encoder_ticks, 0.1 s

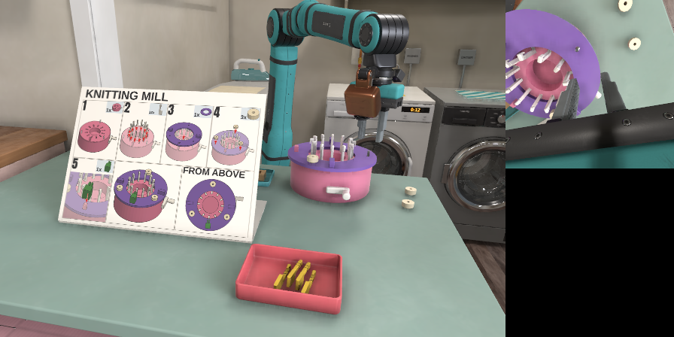R joints -30 1 95 0 84 54, 588 301 158, 0 0 -100, 41 91 0, 32. Camera 1497 212 399, -92 -20 -35, -21 98 1
1708,2058,3128,2044,3005,2666,32

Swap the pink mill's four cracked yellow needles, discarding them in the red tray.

1672,2066,3129,2044,2994,2389,32
